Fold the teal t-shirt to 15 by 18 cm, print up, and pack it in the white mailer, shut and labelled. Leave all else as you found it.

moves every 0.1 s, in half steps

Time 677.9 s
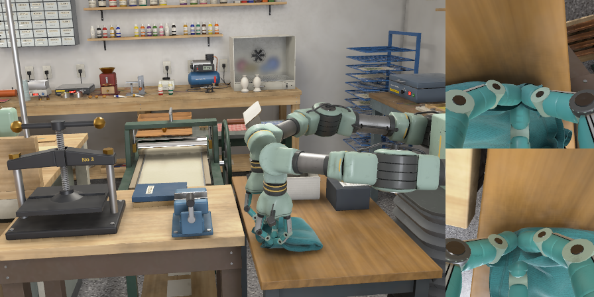C516 R523647575502599485598496482003t500489645i508502644m491503644e577584629 L528647546499599515406504467000t500509643i507498642m492496642e590585502

R509462502t500508496i489496494m511495495 L509462502
R509470502 L508468500i479510484
R507476502 L506476500t500482489
R506484500m512495494 L506486500i478511483m523513483
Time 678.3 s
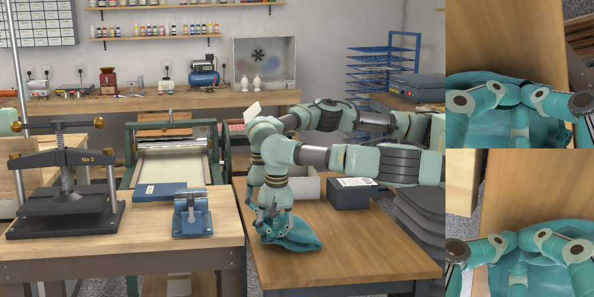C516 R524642575502599485598496482003t500489645i508502644m491503644e577581629 L528642546499599515406504467000t500508643i507498642m492495642e590582501

hold
hold
hold
R505502503 L502500499
R503506503 L500504500
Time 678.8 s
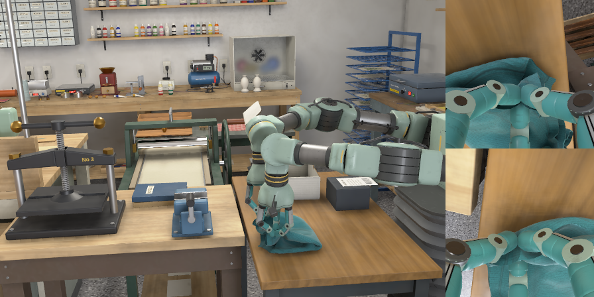C516 R524642575502599485598496482003t500489645i508502644m491503644e578581629 L528642546499599515406504467000t500508644i507498642m492496643e591582501

R501514504 L500510500
R499520502501500502500 L498516501
R499526502 L498518499499500502500
R498528501 L496520499
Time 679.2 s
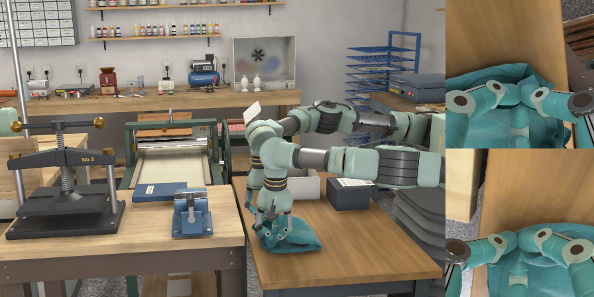C516 R523646575501599485598496482003t500489645i508502644m491503644e577583629 L527645545499599515406504467000t500508644i507498642m492496643e590583502

R499528502 L498516499
R501526502 L499510498
R501520502 L501504498498498501500t500489493i485507490m516509489
R501514502 Lt500503499i501498499m500500499
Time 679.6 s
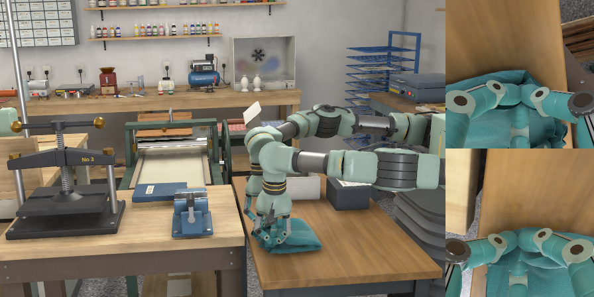C516 R522650575501599485598496482003t500489645i508502644m491504644e577586629 L527647545498599514406503466001t500509644i507498642m492496643e590585502

L503498497t500513503i512492504m489494504
L505496496498498501500t500511503i510492504m491494504
L505494494498496499500t500516503i516489504m484491504
L505492494498494499500t500512501i512492501m488493501
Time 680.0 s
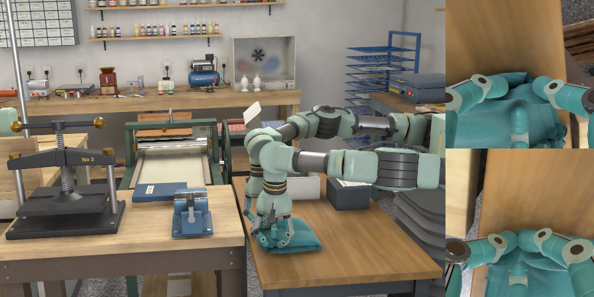C516 R522651575501599485598496482003t500489645i508502644m491504644e577586629 L527647544499599513406503465033t500525647i521488647m479488647e590584502

L504488493498492499500
L506486492496492499500i504498500
L508486491496492499500m499499500
L508488493496492499500t500504500i503498500m497498500
